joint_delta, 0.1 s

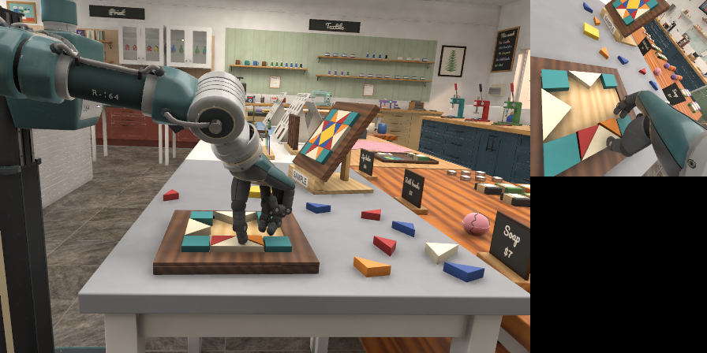R joints 89 81 -99 86 120 -55 -54, 508 -409 45, 0 0 -100, 68 73 0, 44, tips 15 17 124, 24 75 125, 7 76 125, -10 40 63, -21 39 58. Torso joints 660. Base. Camera 472 -978 261, 8 97 -22, 100 -7 5

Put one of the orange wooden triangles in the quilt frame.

R516488509487475498560499t501501500i500500500m500501500r500500501l500500501 B500500500
